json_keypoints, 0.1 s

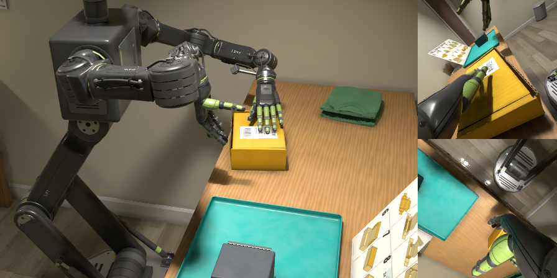R 404 -119 1042, 90 -11 -43, -42 6 -90, 96, tips 15 -12 123, 21 106 124, 4 106 125, -13 107 122, -27 101 104. L 474 167 885, 1 -17 -99, -12 98 -17, 30, tips 56 -104 74, 27 -144 97, 4 -154 102, -18 -147 95, -40 -122 85. Base. Camera 529 -1366 1732, -13 85 -50, 99 14 -2
{"right": {"points": [296.6, -105.4, 1092.8, 428.9, -122.2, 1094.0, 379.8, -115.7, 989.1], "thumb": [14.9, -12.0, 123.0], "index": [21.4, 106.0, 124.0], "middle": [3.8, 106.1, 125.3], "ring": [-13.0, 107.2, 121.9], "little": [-27.5, 100.8, 104.1]}, "left": {"points": [472.4, 187.5, 1003.5, 471.3, 191.3, 881.0, 477.1, 142.5, 889.5], "thumb": [55.8, -104.1, 74.1], "index": [26.6, -143.8, 96.7], "middle": [4.4, -154.0, 101.5], "ring": [-18.2, -146.9, 95.4], "little": [-40.2, -122.5, 84.7]}, "base": [0.0, 0.0, 0.000]}

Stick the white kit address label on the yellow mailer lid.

{"right": {"points": [296.5, -107.5, 1092.5, 428.6, -125.2, 1093.7, 379.6, -118.2, 988.8], "thumb": [14.9, -12.3, 123.2], "index": [21.3, 106.3, 124.4], "middle": [3.7, 106.6, 125.3], "ring": [-13.0, 107.3, 122.0], "little": [-28.4, 104.4, 101.9]}, "left": {"points": [471.3, 188.5, 994.6, 470.3, 191.8, 872.2, 476.0, 143.9, 880.7], "thumb": [55.6, -104.2, 74.1], "index": [26.6, -143.6, 97.2], "middle": [4.7, -153.2, 102.5], "ring": [-18.5, -146.4, 96.0], "little": [-40.3, -122.5, 84.7]}, "base": [0.0, 0.1, 0.000]}
